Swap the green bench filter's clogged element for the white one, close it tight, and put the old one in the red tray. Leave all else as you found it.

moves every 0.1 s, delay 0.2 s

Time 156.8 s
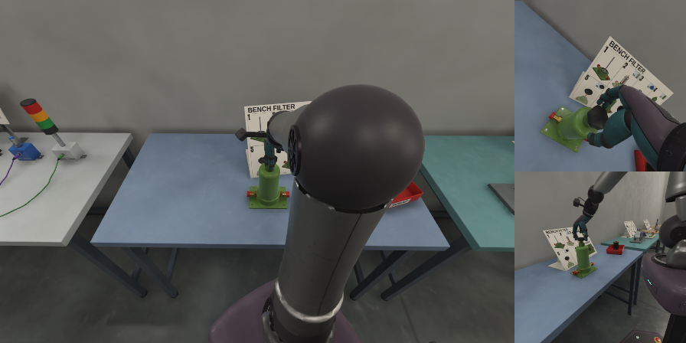C547 R512631390500600499492501600060t515509625i524584626m506585625r490540566l479539560e521532289

R500498501501460501500
R500499500501453501500e531508526
R501499500501443501500
R502499500500435501500
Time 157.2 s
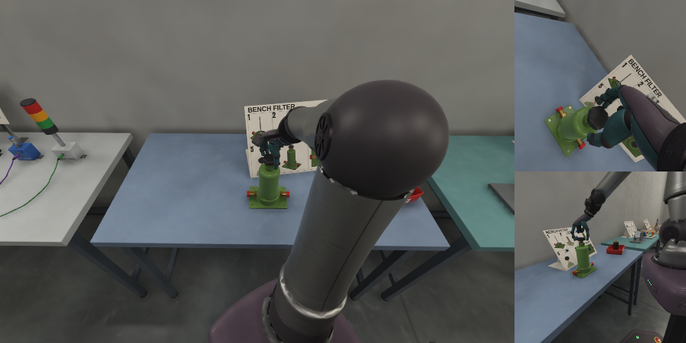C547 R512631390501600499452501588060t515509625i524584626m506585625r490540566l479539560e528533293

R502500500500431501500
R501500499500430500500
R501501499500430500500t500503500i500497500m500496500
R501501499499435500500t500506500r500500499l500500499
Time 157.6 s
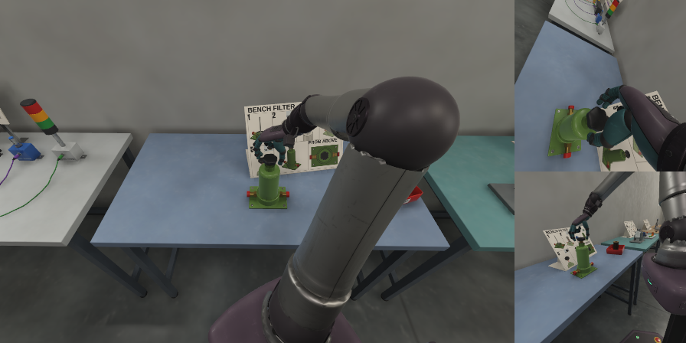C547 R511631390500600501407500538060t515509625i524584626m506585625r490540566l479539560e540538305

R502501499499443499500t500501500i500498500m500498500r501500500l500500499
R502501499499460499500t500509499i500495499m500495499r500500499
Rt500500499i500499500m500499500r500500501l500500501
R500500498499492499500t500499500m500501500
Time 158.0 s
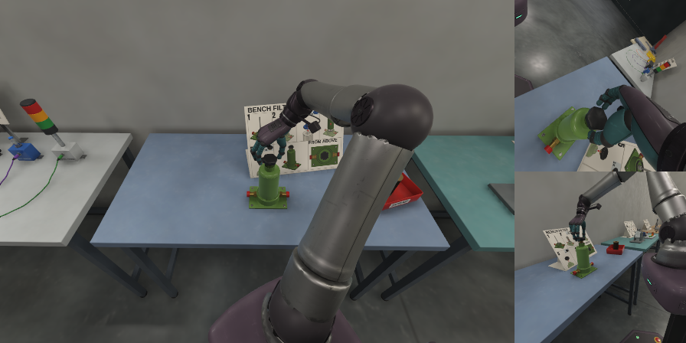C547 R511631390499600501407499464053t515513625i524582626m506581626r490540566l479539559e547548322

hold
Rm500501500
Rr500500499
R501500499500498500500
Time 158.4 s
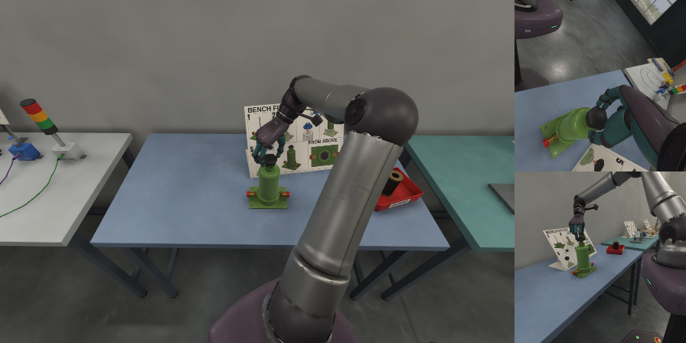C547 R512631390499600500415500447052t515513624i524581626m506581625r490540567l478539560e547551326

R500500499500493500500
R500500499500491500500t500505500i500495500m500495500
R499499499500492500500
Rt500505500i500495500m500495500
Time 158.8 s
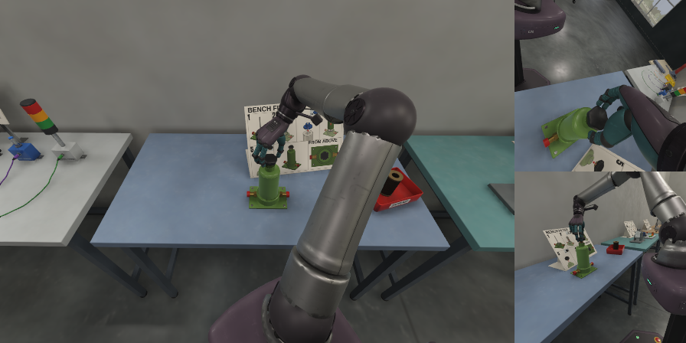C547 R512631390500600500418500443053t515513624i524580626m506581625r490540566l478539560e547552327

Rt500499500i500499500m500495500
R501499499500506499500t500500499i500499500m500499500
R501500499500521499500t501512498i499493499m500495498r500500499l501500499
R501500499501538500500t502528494i499486497m500489496r500500497l501500497
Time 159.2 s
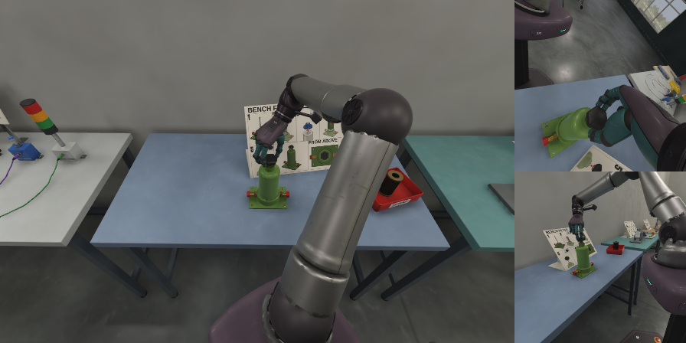C547 R511631390500600500421499439046t515515625i524577626m506575626r490540566l478539560e547553328

R501499498501554500500t504538488i498480495m500482494
R501499498501564500500r500500497l501500497
R500499498500570500500t505538488i498479495m499481494r500500497l501500497
R500499498500572500500
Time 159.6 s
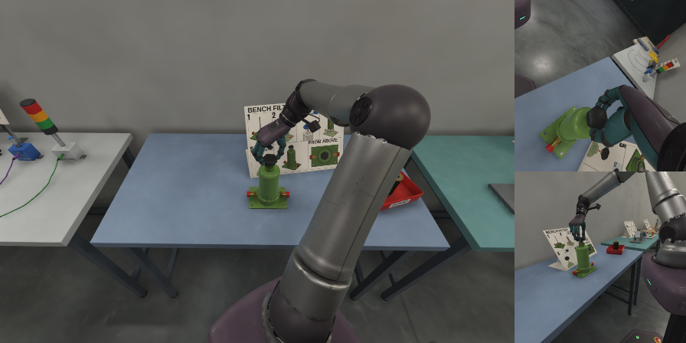C547 R512632390500600500402500478042t514518624i524575625m507575625r490540563l479539557e547548321

R500499498500572500500r500500497l500500498
R501499498501568500500t506538487i497480495l500500498
R501499498501560500500r500501497l500500498
R501499498501552500500
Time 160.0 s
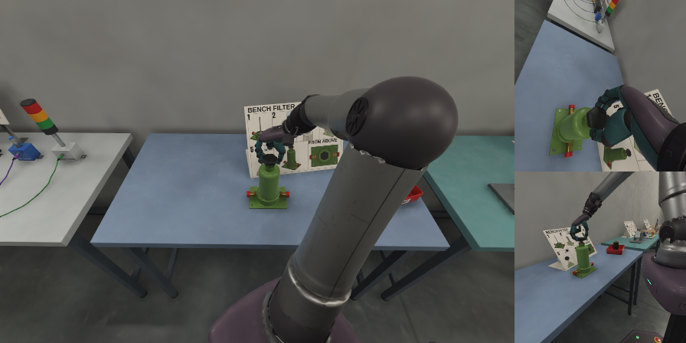C547 R512632390501600499417501556041t513518624i524575625m506574625r490540560l479539554e538537304

R500500498501546500500l500501499
R500500498501540500500r499501499l500501499
R500500498501536500500
R500500499500533500500
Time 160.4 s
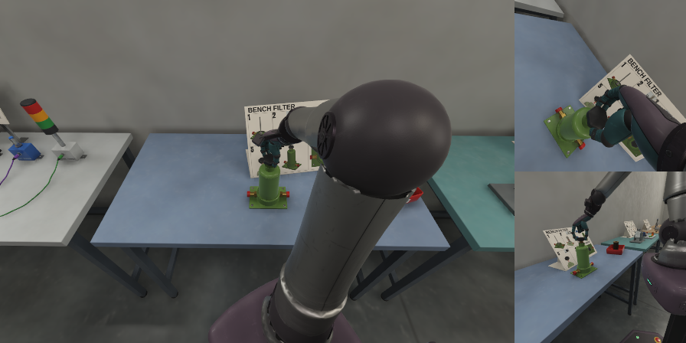C547 R512632390500600499464501593041t514519624i524575625m506575625r490541557l479540552e527533292

R500500499500532500500t506537488r500501499l500501499e480500494
R500500499500532500500
R499500499500534499500e478501500
R500500499500537499500
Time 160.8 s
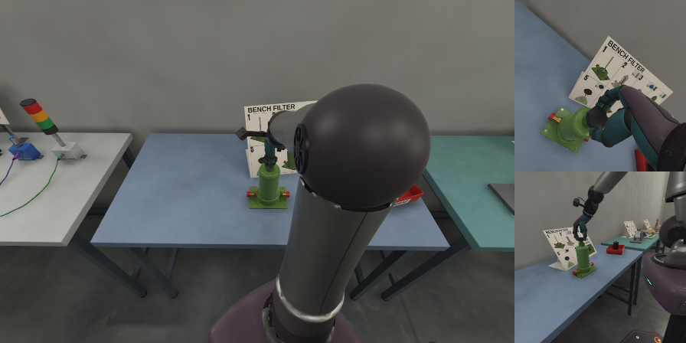C547 R512631390499600499502501600041t515518624i524575625m506575625r490542557l478541551e521532289

R500500499500538499500
R500500499500546499500
R500500500500556499500
R500500500500565499500e460513534
